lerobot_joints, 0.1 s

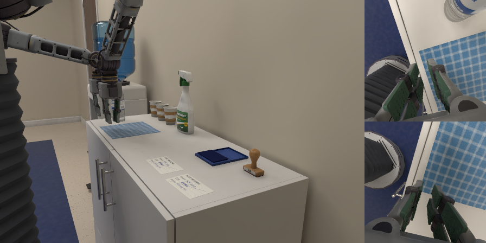R joints -58 138 25 114 -83 43 -171, 477 -275 83, 0 -1 -100, 74 -68 1, 20. L joints 79 -8 -100 55 -95 76 -69, 581 -159 84, 1 0 -100, 73 -69 0, 20. Torso joints 464. Camera -513 -877 352, 93 28 -24, 29 -96 0
{"right_j1.pos": -58.5, "right_j2.pos": 138.2, "right_j3.pos": 25.2, "right_j4.pos": 114.3, "right_j5.pos": -83.0, "right_j6.pos": 43.4, "right_j7.pos": -171.2, "right_grip.pos": 18, "left_j1.pos": 78.6, "left_j2.pos": -7.9, "left_j3.pos": -100.4, "left_j4.pos": 54.7, "left_j5.pos": -95.1, "left_j6.pos": 76.2, "left_j7.pos": -69.2, "left_grip.pos": 18, "t1.pos": 463.8}

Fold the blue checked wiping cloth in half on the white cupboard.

{"right_j1.pos": -59.0, "right_j2.pos": 138.4, "right_j3.pos": 25.1, "right_j4.pos": 114.1, "right_j5.pos": -83.2, "right_j6.pos": 43.0, "right_j7.pos": -171.1, "right_grip.pos": 18, "left_j1.pos": 78.2, "left_j2.pos": -8.1, "left_j3.pos": -100.6, "left_j4.pos": 54.4, "left_j5.pos": -95.2, "left_j6.pos": 75.9, "left_j7.pos": -69.2, "left_grip.pos": 18, "t1.pos": 463.7}
